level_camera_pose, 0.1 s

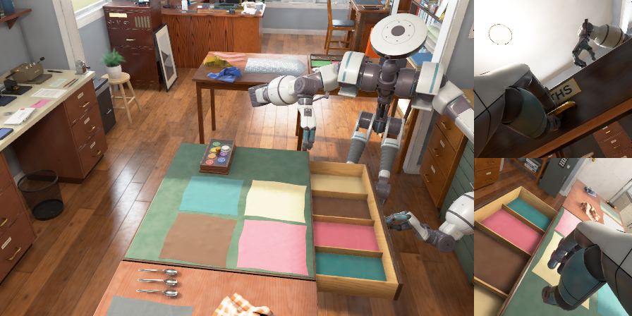R 318 865 1446, 0 100 0, -10 1 -99, 34, tips 21 31 153, 30 85 154, 6 85 154. L 652 1140 1208, -95 27 13, 27 96 -4, 0, tips 22 -53 152, 30 -64 154, 7 -60 152. Base. Camera 1849, 0 55 84, 100 0 0
R580716612500600500490501401034t500500500i500500500m500500500 L663785552405527513527596496000t500500500i500500500m500500500 B500500500

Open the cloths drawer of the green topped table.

R580716612500600500490500401034i500499500 L667785551405527513527596496000t505468484i498524488m499506496 B500500499
